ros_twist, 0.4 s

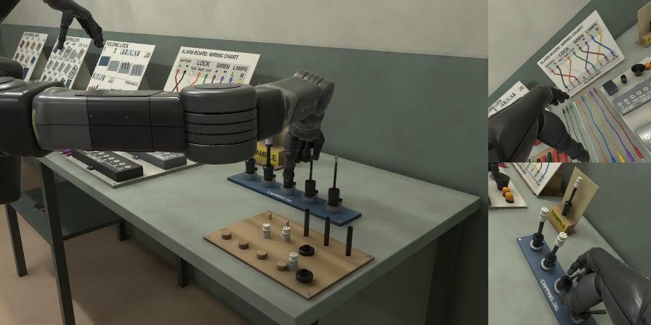R 587 -313 861, -12 13 -98, 85 53 -3, 20, tips 14 23 124, 15 72 125, 6 43 72, -10 40 65, -21 39 58. L 439 361 1104, 0 0 -100, -100 0 0, 96, tips 15 12 123, 21 -106 124, 4 -106 125, -13 -107 122, -28 -104 102. Base. Camera -113 -926 1197, 64 70 -32, 74 -68 0

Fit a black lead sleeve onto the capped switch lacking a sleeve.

right_twist: {linear: {x: 0.002, y: 0.000, z: 0.026}, angular: {x: 0.00, y: 0.00, z: 0.00}}
right_gripper: {position: 0.020}
right_thumb: {thumb_x: 0.000, thumb_y: 0.000, thumb_z: 0.000}
right_index: {index_x: 0.000, index_y: 0.000, index_z: 0.000}
right_middle: {middle_x: 0.000, middle_y: 0.001, middle_z: 0.004}
right_ring: {ring_x: 0.000, ring_y: 0.001, ring_z: 0.003}
right_little: {little_x: -0.001, little_y: 0.000, little_z: 0.003}
left_twist: {linear: {x: 0.000, y: 0.000, z: 0.000}, angular: {x: 0.00, y: 0.00, z: 0.00}}
left_gripper: {position: 0.096}
left_thumb: {thumb_x: 0.000, thumb_y: 0.000, thumb_z: 0.000}
left_index: {index_x: 0.000, index_y: 0.000, index_z: 0.000}
left_middle: {middle_x: 0.000, middle_y: 0.000, middle_z: 0.000}
left_ring: {ring_x: 0.000, ring_y: 0.000, ring_z: 0.000}
left_little: {little_x: 0.000, little_y: 0.000, little_z: 0.000}
cmd_vel: {linear: {x: 0.000, y: 0.000}, angular: {z: 0.000}}
